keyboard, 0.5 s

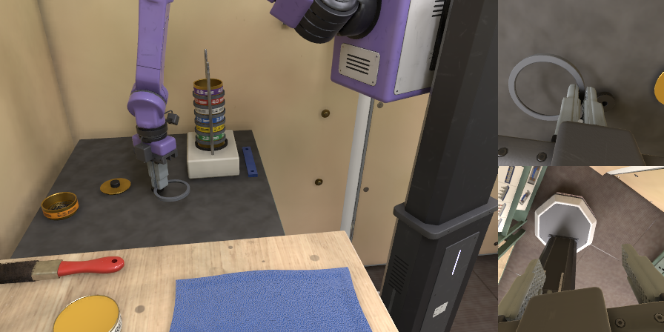R 312 213 1107, 0 100 0, 66 0 75, 94. L -221 503 815, 0 100 1, -84 -1 54, 8. Base. Camera 1339, 0 49 87, 100 1 0

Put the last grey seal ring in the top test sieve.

L> d1 r94 w61 i1 e1 l1 x2
